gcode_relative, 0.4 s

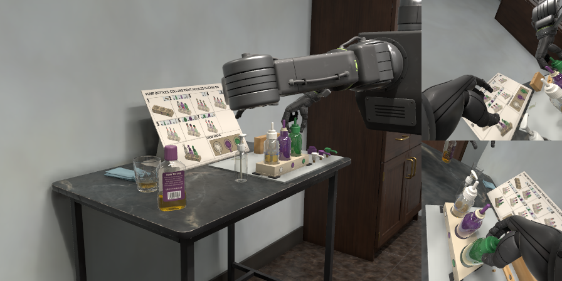R 442 -128 133, 0 0 -100, 81 58 0, 26, tips 10 19 105, 21 58 105, 5 59 106, -8 35 51, -18 34 46. L 474 140 222, 48 -43 -77, -57 52 -64, 25, tips 6 -21 104, 17 -79 105, 5 -37 53, -9 -36 47, -17 -35 42. Base. Camera -310 1153 397, 65 -73 -20, -75 -66 -1

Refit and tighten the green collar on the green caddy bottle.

T1 G91 G1 X0.0 Y0.0 Z0.0 A0.0 B0.0 C0.0 S10.3
T1 M100 (thumb) -0.1 7.9 -2.3
T1 M100 (index) -0.5 -3.6 -0.8
T1 M100 (middle) -0.4 -4.1 -0.9
T1 M100 (ring) 0.0 1.0 -1.3
T1 M100 (little) -0.2 1.0 -2.2
T2 G91 G1 X0.0 Y0.0 Z0.0 A0.0 B0.0 C0.0 S24.6
